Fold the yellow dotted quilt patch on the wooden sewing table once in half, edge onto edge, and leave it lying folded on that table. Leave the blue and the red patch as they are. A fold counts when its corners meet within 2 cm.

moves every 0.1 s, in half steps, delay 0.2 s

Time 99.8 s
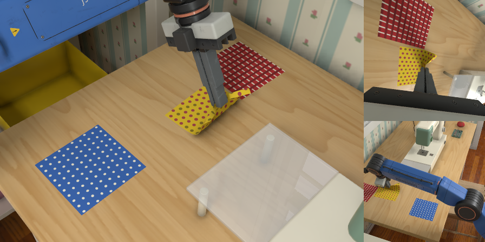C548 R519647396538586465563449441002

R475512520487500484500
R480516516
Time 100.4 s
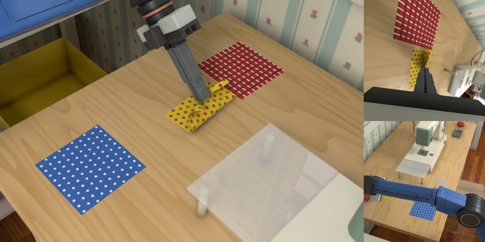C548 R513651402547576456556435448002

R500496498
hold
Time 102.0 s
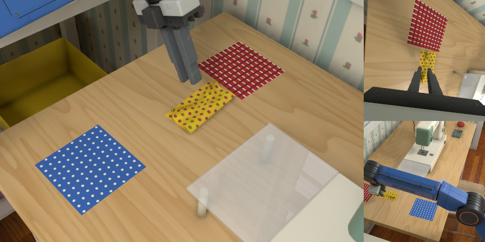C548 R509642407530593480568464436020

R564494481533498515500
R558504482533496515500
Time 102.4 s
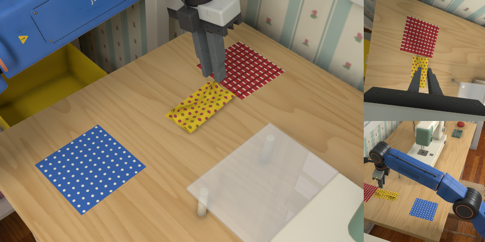C548 R522639404519598504572489432020

hold
hold
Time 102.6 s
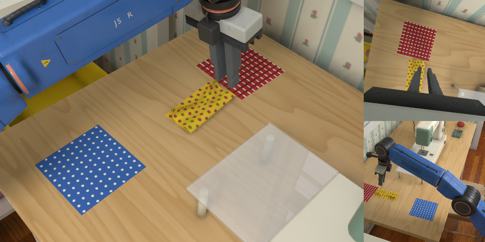C548 R527641403514598515573499432020

R499494494502500500500
R499496496
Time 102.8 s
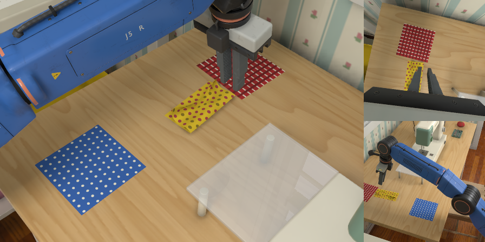C548 R527642403513598516573501432020

hold
hold
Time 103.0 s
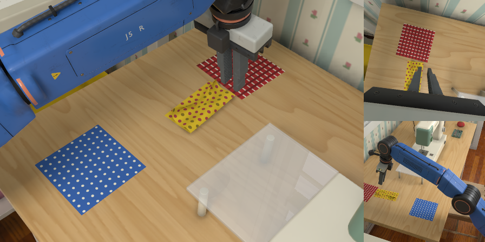C548 R528641402513598517573502432020

R500496498
R498500500500500502480
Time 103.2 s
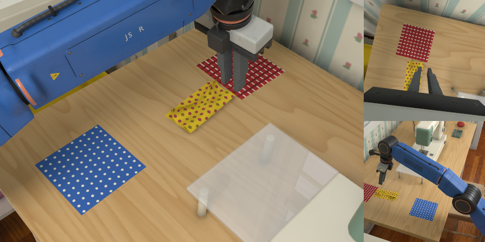C548 R528642403513598517573502432020

R495514509505498505500
R490526514506498509500
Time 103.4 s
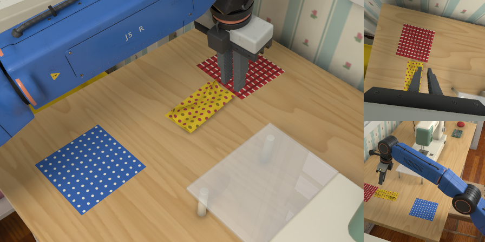C548 R527642403513598517573502432020

R481528518500500512500
R477530518498500511500
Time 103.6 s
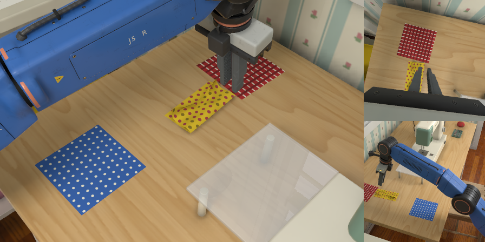C548 R527645405509598519574506433000

R482532511
R492528501500500502500
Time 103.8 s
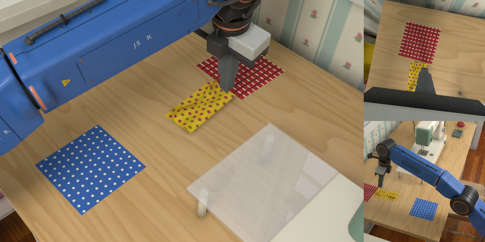C548 R524650408505598518574508433000

R498526498
R501518496
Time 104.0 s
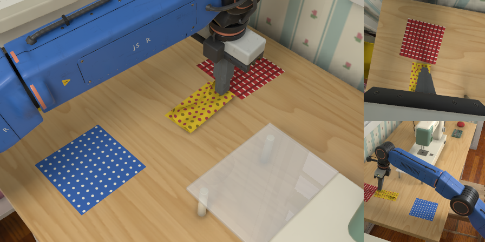C548 R523653408505598518573509433000

R499504496
hold
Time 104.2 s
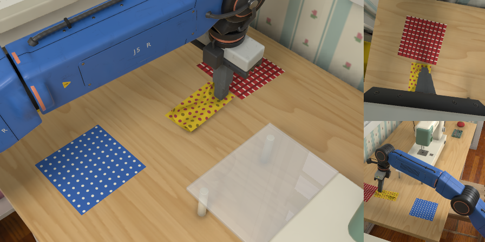C548 R523655408505598518574509433000

hold
hold
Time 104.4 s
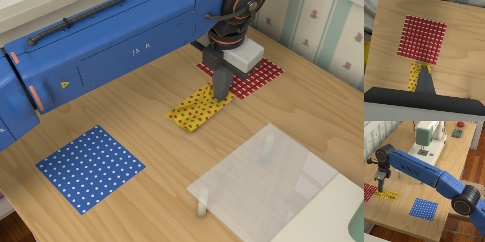C548 R523655408505598518574509433000

hold
R493500505500500500540
R484500511500500500540
R480500516500500500540
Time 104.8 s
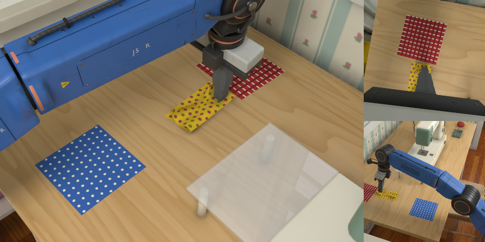C548 R523655408505598518574508433000

R482500515500500500540
R489500508495500497517
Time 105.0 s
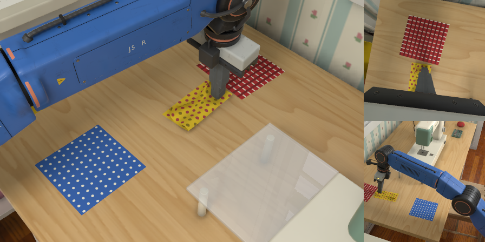C548 R521655410505598518574508433025

R496502503493500495500
R498500500495500493500
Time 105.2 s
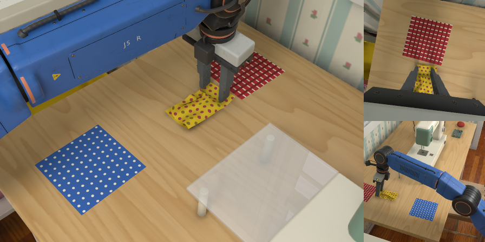C548 R519655411507599515574505433042

R500498498495500493500
R500490498497500494500
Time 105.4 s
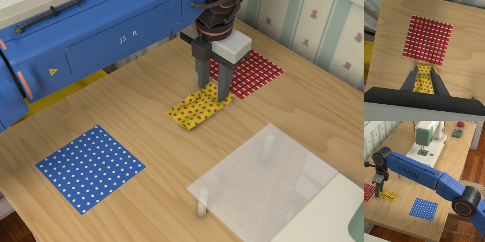C548 R519655411509599513574502432042

R500480498
R496464490500500500500
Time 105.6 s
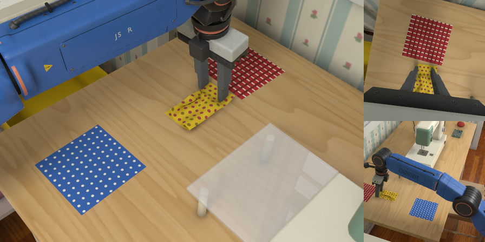C548 R520654411511599512574500432042

R495458485
R498468488
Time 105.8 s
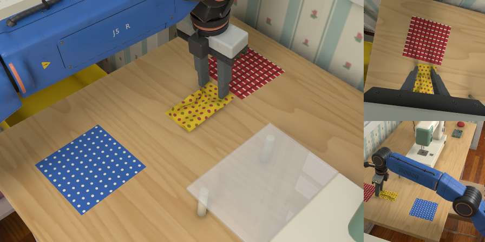C548 R519650410511599512574500432042

hold
hold
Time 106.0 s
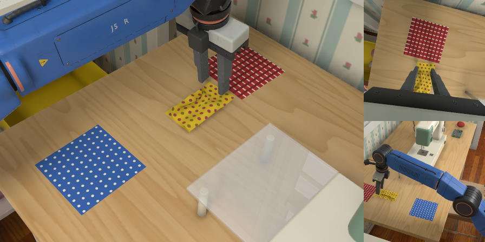C548 R519648409511599512574500432042

hold
hold
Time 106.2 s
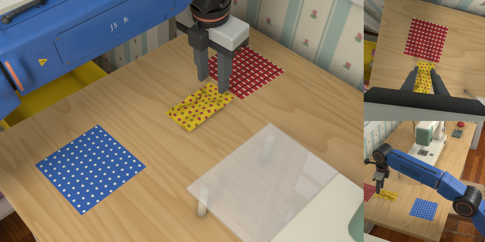C548 R519648409511599512574500432042

hold
R508486476499506506460
R513478455498512513460
R505486446497508519460
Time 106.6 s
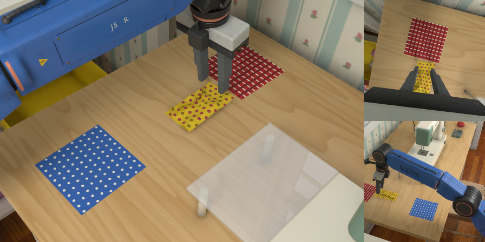C548 R519648409510599511573500432042

R489498449497502519500
R476512468495500517486
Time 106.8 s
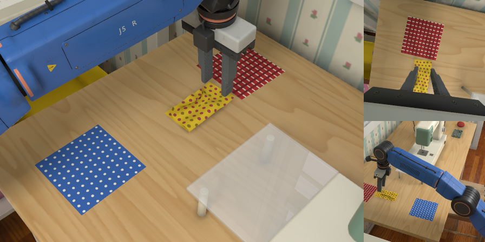C548 R521646404505599510570504429030

R469518487492500514500
R478532500
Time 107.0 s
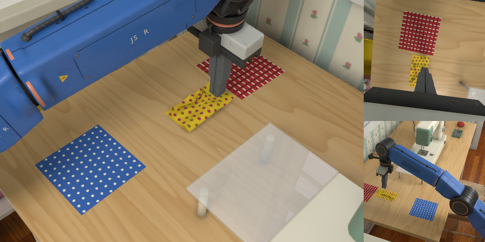C548 R518647399498600509569508429000

R488532500
R496524499
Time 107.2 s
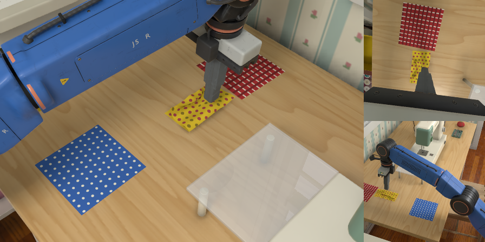C548 R516650399495600507569509428000

R500520498
R501512496
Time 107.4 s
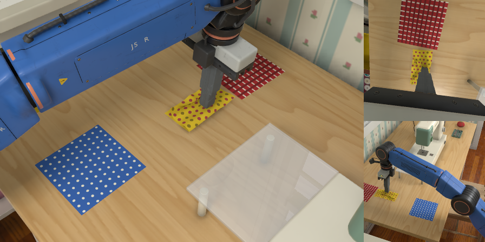C548 R515653399494600506569509428000

hold
hold
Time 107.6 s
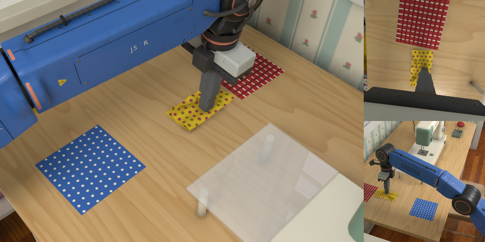C548 R515655399494600506569509428000

hold
R500500498
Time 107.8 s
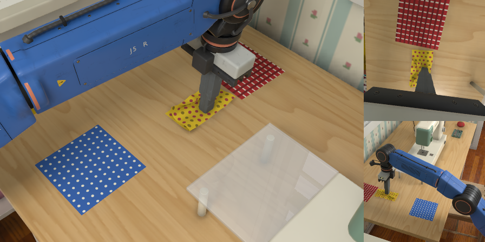C548 R515655399494600506569508428000

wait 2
R493500505500500500540
R486500513500500500540
R483500517500500500540
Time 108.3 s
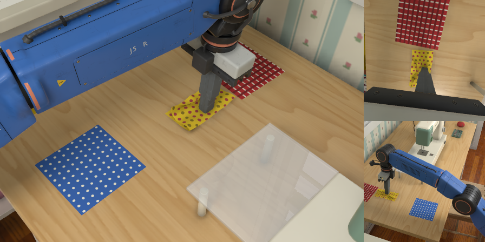C548 R515655399494600506569508428000

R482498515500500500540
R489502508497500496511
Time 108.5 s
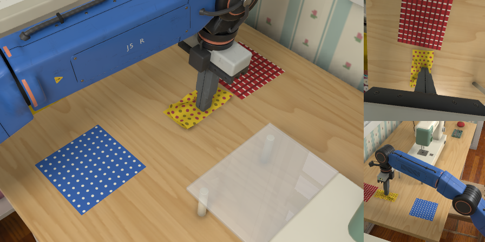C548 R513655401494600506569508428031

R496502503495500495500
R498500500493500493500
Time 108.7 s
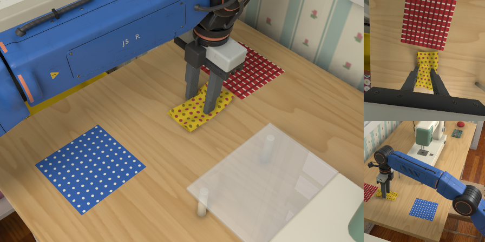C548 R512655402496600505569506428042

R500498500493500493500
R498490500
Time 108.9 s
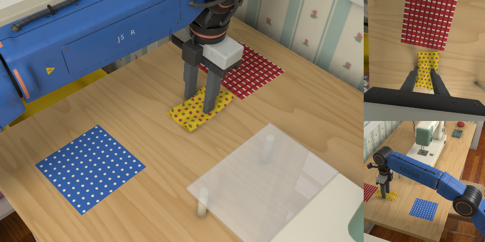C548 R512655402498600502569502428042

R500478498
R501464494
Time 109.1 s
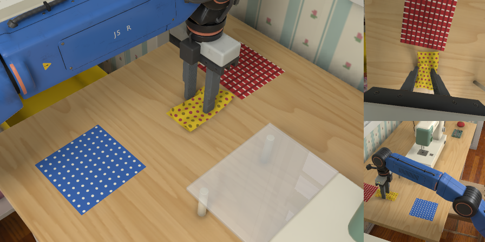C548 R512655403500600500569500428042

R503458493
R503470493
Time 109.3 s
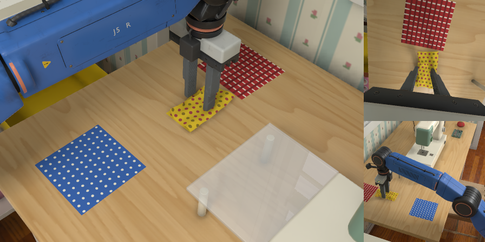C548 R512652402500600500570500428042

R501488496
R500496498
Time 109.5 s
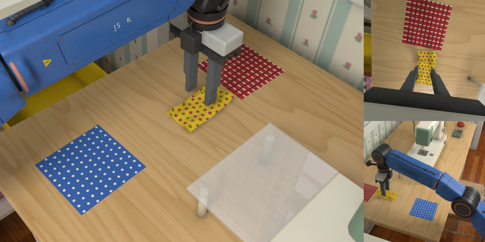C548 R512648402500600500570500428042

hold
R499494494500500500460
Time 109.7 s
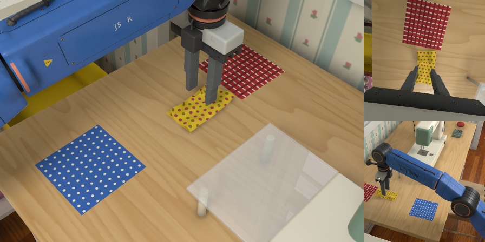C548 R512648402500600500570500428042

R504486477502500502460
R507480456505500505460
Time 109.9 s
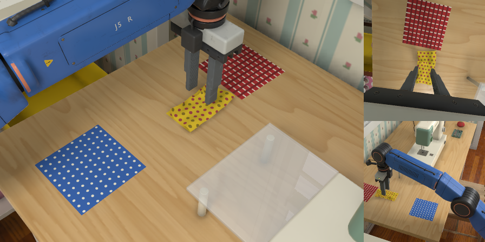C548 R512648401500600500570500428042

R499484445509500507500
R487494449510500509470
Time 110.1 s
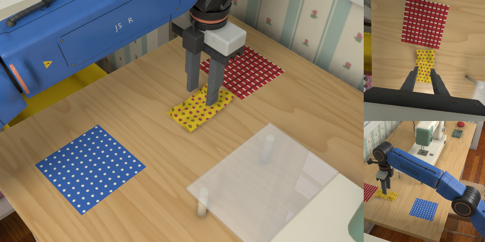C548 R513647397498600502570503428030

R476506468
R474522490
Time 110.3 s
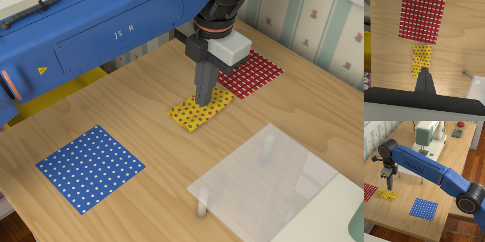C548 R512646392495600506569507428000

R478526504
R490528504
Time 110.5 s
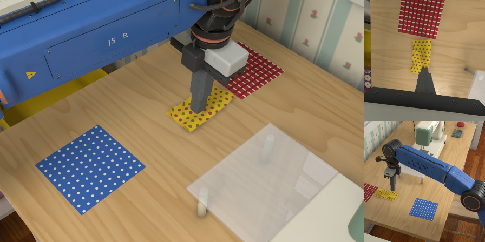C548 R509649391494600506569508428000

R498526500
R500520498
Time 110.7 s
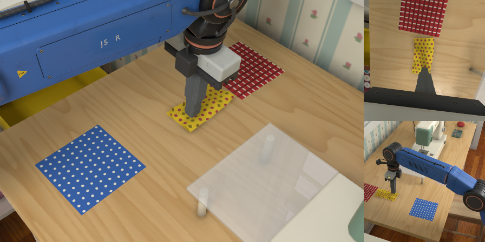C548 R508652392494600506569508428000

R499510496
hold
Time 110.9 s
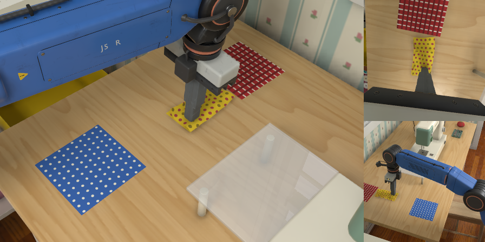C548 R508655392494600506569508428000

hold
hold
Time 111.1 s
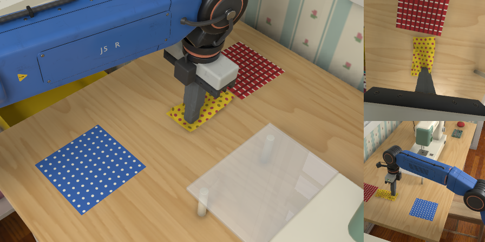C548 R508655392495600506569508428000

hold
R493500505500500500540
R486500513502500500540
R482500515502500500540
R484498513500500500540
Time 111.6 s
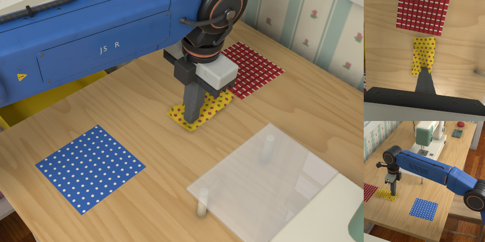C548 R506655393495600506569508428000

R490498510496500499540
R496500503493500495523
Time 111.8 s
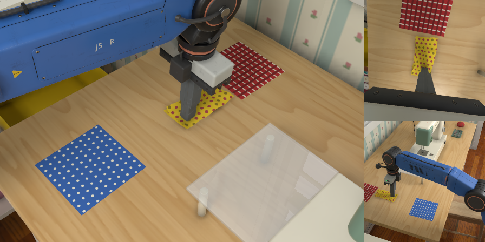C548 R505655395495600506569508428019

R498500500493500493500
R500500498495500493500
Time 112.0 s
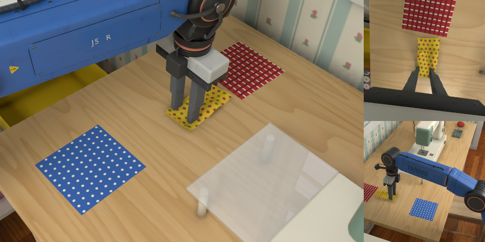C548 R504655395497600503569505428042

R500498498497500494500
hold
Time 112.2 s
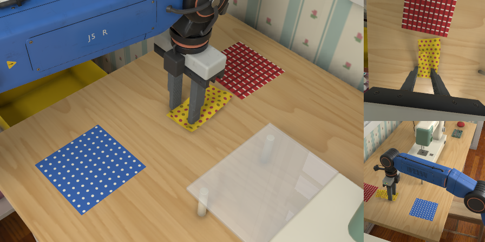C548 R504655395499600501569501428042

hold
hold
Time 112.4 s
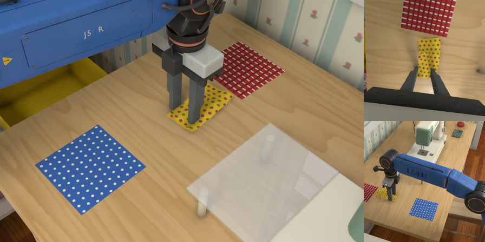C548 R504655395501600500569500428042

R500480500502500498500
R500458502505500495500
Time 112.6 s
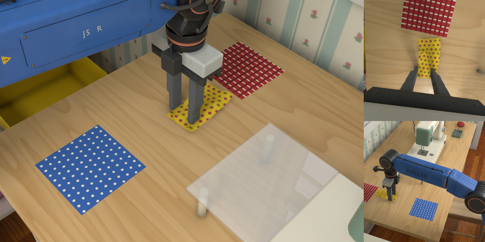C548 R504655395501600500569500428042

R503430506507500495500
R508412509507500495500
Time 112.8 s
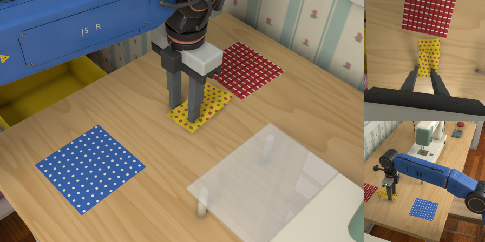C548 R504650396503600502569500428042

R511408516507500493500
R512410524507500493500
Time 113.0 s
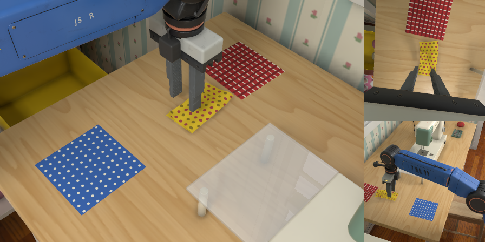C548 R505643397504600504569500428042

R513422528505500495500
R515440526505500495500
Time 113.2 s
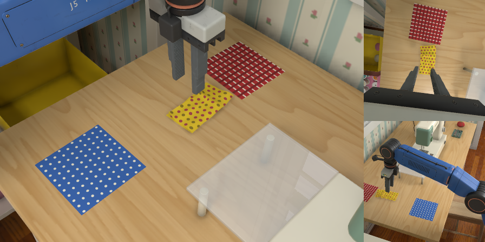C548 R506633400507600507569500428042

R509466515
hold
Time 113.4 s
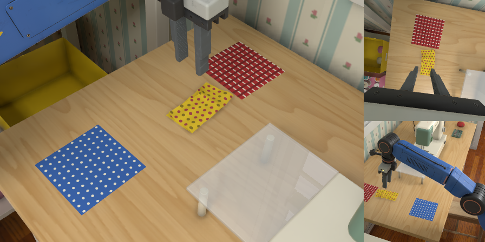C548 R508627403509599508570500428042

hold
hold
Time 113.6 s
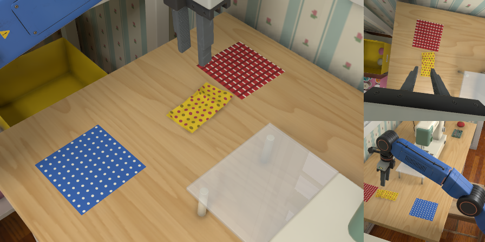C548 R508625404509599509570500428042

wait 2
R502496498
hold
